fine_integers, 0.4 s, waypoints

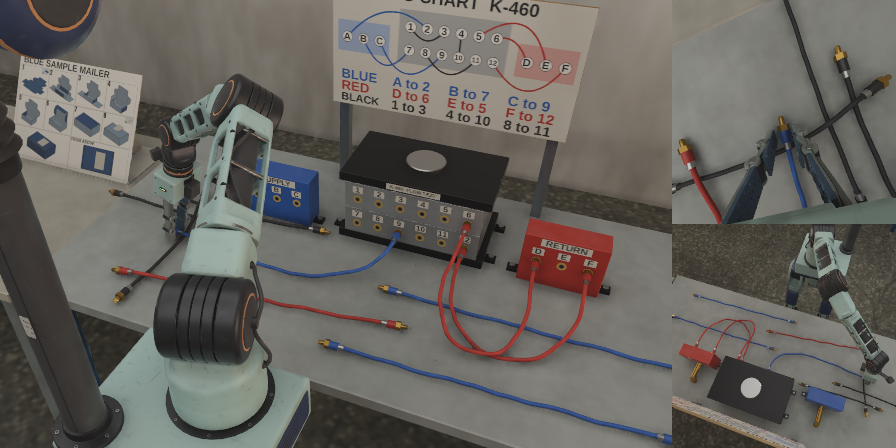R 530 430 874, 3 23 -97, 99 -13 0, 27. Base. Camera -428 -351 1782, 74 29 -61, 37 -93 0
52990,43022,87365,-22431,-19634,-2619,2703,0,0,0

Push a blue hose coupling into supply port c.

53066,42984,87262,-22445,-19622,-2505,7,0,-1,0
